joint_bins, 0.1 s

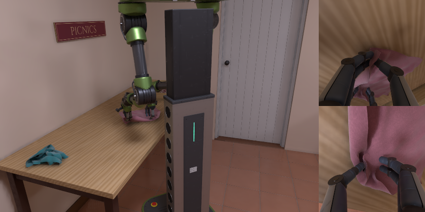R joints -35 10 72 15 -102 31, 423 42 27, 26 7 -96, 96 5 26, 32, tips 0 -25 146, 12 24 146, -12 24 146. L joints -1 -26 103 -16 -23 -153, 403 222 47, 27 -5 -96, 94 22 25, 0, tips 0 5 146, 12 -4 147, -12 -6 148. Torso joints 788. Base. Camera -1192 591 726, 88 -34 -34, -38 -93 -3

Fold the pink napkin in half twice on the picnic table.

128 127 129 128 128 128 50 128 130 128 128 126 128 128 126 128 128 128 128 128 128 128 0 128 128 128 128 128 128 128 128 128 128 128 128 128
